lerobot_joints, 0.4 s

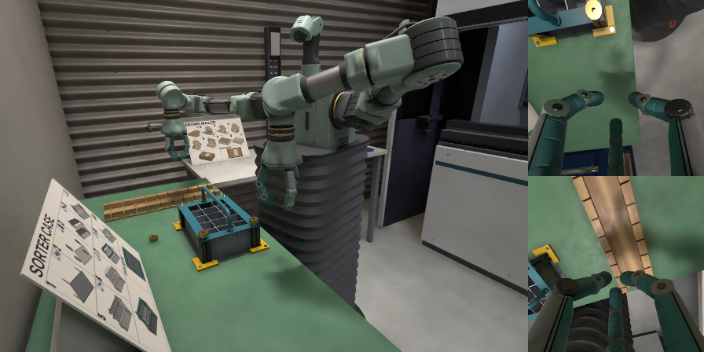R joints 76 79 -62 125 -131 130 -24, 352 -399 196, 0 -1 -100, -92 -40 0, 14, tips 0 -15 147, 13 7 147, -13 7 146. L joints 121 43 -119 125 -100 86 -127, 401 199 196, 0 0 -100, -100 -8 0, 37, tips 0 27 146, 23 -13 146, -23 -13 146. Torso joints 404. Base. Camera 880 627 472, -66 -68 -32, -71 71 -3
{"right_j1.pos": 75.7, "right_j2.pos": 78.9, "right_j3.pos": -61.8, "right_j4.pos": 125.1, "right_j5.pos": -131.3, "right_j6.pos": 129.6, "right_j7.pos": -24.1, "right_grip.pos": 10, "right_thumb_x.pos": 0.0, "right_thumb_y.pos": -15.0, "right_thumb_z.pos": 146.7, "right_index_x.pos": 12.8, "right_index_y.pos": 7.4, "right_index_z.pos": 146.9, "right_middle_x.pos": -13.1, "right_middle_y.pos": 7.2, "right_middle_z.pos": 146.4, "left_j1.pos": 120.5, "left_j2.pos": 43.2, "left_j3.pos": -118.8, "left_j4.pos": 124.6, "left_j5.pos": -100.5, "left_j6.pos": 86.4, "left_j7.pos": -127.0, "left_grip.pos": 26, "left_thumb_x.pos": 0.0, "left_thumb_y.pos": 26.5, "left_thumb_z.pos": 146.1, "left_index_x.pos": 23.5, "left_index_y.pos": -13.2, "left_index_z.pos": 146.2, "left_middle_x.pos": -23.1, "left_middle_y.pos": -13.4, "left_middle_z.pos": 146.1, "t1.pos": 403.8, "forward.pos": 0.0, "left.pos": 0.0, "turn_left.pos": 0.0}

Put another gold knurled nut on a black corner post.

{"right_j1.pos": 75.7, "right_j2.pos": 78.9, "right_j3.pos": -61.8, "right_j4.pos": 125.0, "right_j5.pos": -131.4, "right_j6.pos": 129.6, "right_j7.pos": -24.1, "right_grip.pos": 10, "right_thumb_x.pos": 0.0, "right_thumb_y.pos": -14.2, "right_thumb_z.pos": 146.7, "right_index_x.pos": 13.5, "right_index_y.pos": 7.0, "right_index_z.pos": 146.7, "right_middle_x.pos": -13.8, "right_middle_y.pos": 7.1, "right_middle_z.pos": 146.3, "left_j1.pos": 120.5, "left_j2.pos": 43.2, "left_j3.pos": -118.8, "left_j4.pos": 124.6, "left_j5.pos": -100.5, "left_j6.pos": 86.4, "left_j7.pos": -127.0, "left_grip.pos": 26, "left_thumb_x.pos": 0.0, "left_thumb_y.pos": 25.8, "left_thumb_z.pos": 146.1, "left_index_x.pos": 23.5, "left_index_y.pos": -13.3, "left_index_z.pos": 146.1, "left_middle_x.pos": -22.4, "left_middle_y.pos": -12.9, "left_middle_z.pos": 146.0, "t1.pos": 403.8, "forward.pos": -9.4, "left.pos": -3.3, "turn_left.pos": 12.0}
